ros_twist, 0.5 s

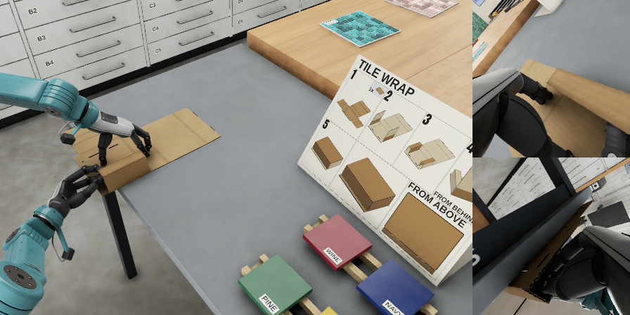R 478 -44 26, 96 -17 23, 19 98 -8, 0, tips 11 39 125, 21 48 125, 4 56 125. L 559 -2 16, 3 -2 -100, -95 32 -3, 94, tips 15 8 123, 21 -100 126, 4 -102 125. Base. Camera 275 -833 775, 45 59 -68, 79 -61 0

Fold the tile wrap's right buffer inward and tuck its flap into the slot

right_twist: {linear: {x: 0.000, y: -0.019, z: -0.017}, angular: {x: 0.00, y: 0.00, z: 0.00}}
right_gripper: {position: 0.000}
right_thumb: {thumb_x: 0.003, thumb_y: 0.000, thumb_z: 0.000}
right_index: {index_x: 0.000, index_y: 0.000, index_z: 0.000}
right_middle: {middle_x: -0.001, middle_y: -0.003, middle_z: 0.000}
left_twist: {linear: {x: 0.000, y: 0.000, z: 0.000}, angular: {x: 0.00, y: 0.00, z: 0.00}}
left_gripper: {position: 0.079}
left_thumb: {thumb_x: 0.000, thumb_y: 0.000, thumb_z: 0.000}
left_index: {index_x: 0.000, index_y: 0.000, index_z: 0.000}
left_middle: {middle_x: 0.000, middle_y: 0.003, middle_z: 0.000}
cmd_vel: {linear: {x: 0.000, y: 0.000}, angular: {z: 0.000}}
